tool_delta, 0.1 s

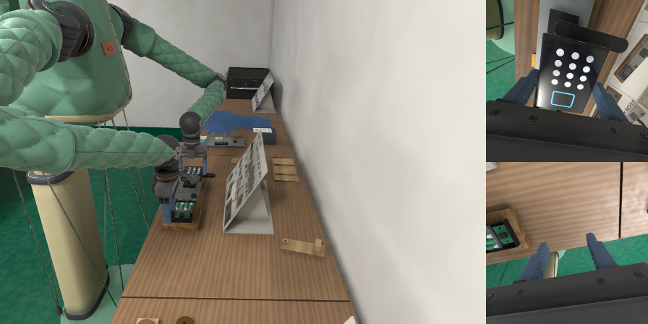R -207 563 821, 0 100 0, 0 0 -100, 60. L -187 598 1173, 0 100 1, 100 0 0, 85. Base. Camera 745, 1 42 91, 100 -3 0

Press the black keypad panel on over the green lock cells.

R500500500 L443495517500499500490 B500500500
